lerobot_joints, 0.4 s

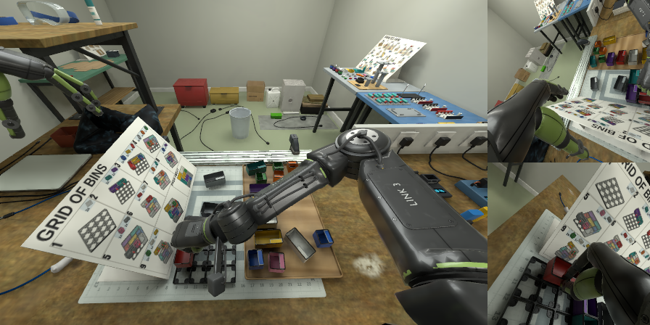R joints 89 11 -109 124 38 -41 55, 268 140 57, 6 15 -99, 14 98 16, 0, tips 15 38 124, 17 50 125, 6 45 64, -10 42 58, -22 41 52. L joints 95 67 -43 96 108 -104 -7, 397 337 387, 0 0 -100, -69 72 0, 96, tips 15 12 123, 21 -106 124, 4 -106 125, -13 -107 122, -28 -104 102. Torso joints 470. Base. Camera 105 0 543, 72 -3 -69, -4 -100 0
{"right_j1.pos": 89.3, "right_j2.pos": 10.7, "right_j3.pos": -109.3, "right_j4.pos": 123.9, "right_j5.pos": 38.4, "right_j6.pos": -41.1, "right_j7.pos": 55.4, "right_grip.pos": 0, "right_thumb_x.pos": 14.9, "right_thumb_y.pos": 38.0, "right_thumb_z.pos": 124.4, "right_index_x.pos": 17.1, "right_index_y.pos": 50.0, "right_index_z.pos": 125.1, "right_middle_x.pos": 6.5, "right_middle_y.pos": 44.7, "right_middle_z.pos": 64.4, "right_ring_x.pos": -10.1, "right_ring_y.pos": 42.0, "right_ring_z.pos": 57.6, "right_little_x.pos": -21.6, "right_little_y.pos": 41.3, "right_little_z.pos": 52.3, "left_j1.pos": 94.8, "left_j2.pos": 67.4, "left_j3.pos": -42.7, "left_j4.pos": 96.2, "left_j5.pos": 107.7, "left_j6.pos": -104.5, "left_j7.pos": -7.4, "left_grip.pos": 100, "left_thumb_x.pos": 15.1, "left_thumb_y.pos": 12.0, "left_thumb_z.pos": 123.1, "left_index_x.pos": 21.1, "left_index_y.pos": -105.7, "left_index_z.pos": 124.2, "left_middle_x.pos": 4.0, "left_middle_y.pos": -106.2, "left_middle_z.pos": 125.3, "left_ring_x.pos": -12.5, "left_ring_y.pos": -106.9, "left_ring_z.pos": 121.5, "left_little_x.pos": -28.1, "left_little_y.pos": -104.4, "left_little_z.pos": 102.2, "t1.pos": 469.8, "forward.pos": 0.0, "left.pos": 0.0, "turn_left.pos": 0.0}

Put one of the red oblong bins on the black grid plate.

{"right_j1.pos": 88.1, "right_j2.pos": 9.8, "right_j3.pos": -109.3, "right_j4.pos": 122.3, "right_j5.pos": 37.9, "right_j6.pos": -42.5, "right_j7.pos": 56.4, "right_grip.pos": 0, "right_thumb_x.pos": 15.8, "right_thumb_y.pos": 45.9, "right_thumb_z.pos": 122.3, "right_index_x.pos": 17.7, "right_index_y.pos": 46.6, "right_index_z.pos": 123.3, "right_middle_x.pos": 6.5, "right_middle_y.pos": 44.8, "right_middle_z.pos": 64.4, "right_ring_x.pos": -10.4, "right_ring_y.pos": 41.6, "right_ring_z.pos": 57.5, "right_little_x.pos": -21.0, "right_little_y.pos": 40.4, "right_little_z.pos": 52.8, "left_j1.pos": 94.8, "left_j2.pos": 67.4, "left_j3.pos": -42.6, "left_j4.pos": 96.2, "left_j5.pos": 107.7, "left_j6.pos": -104.5, "left_j7.pos": -7.3, "left_grip.pos": 100, "left_thumb_x.pos": 15.0, "left_thumb_y.pos": 11.9, "left_thumb_z.pos": 123.1, "left_index_x.pos": 21.1, "left_index_y.pos": -105.6, "left_index_z.pos": 124.2, "left_middle_x.pos": 4.0, "left_middle_y.pos": -106.2, "left_middle_z.pos": 125.3, "left_ring_x.pos": -12.6, "left_ring_y.pos": -106.9, "left_ring_z.pos": 121.5, "left_little_x.pos": -28.2, "left_little_y.pos": -104.4, "left_little_z.pos": 102.2, "t1.pos": 469.8, "forward.pos": 0.0, "left.pos": 0.0, "turn_left.pos": 0.0}
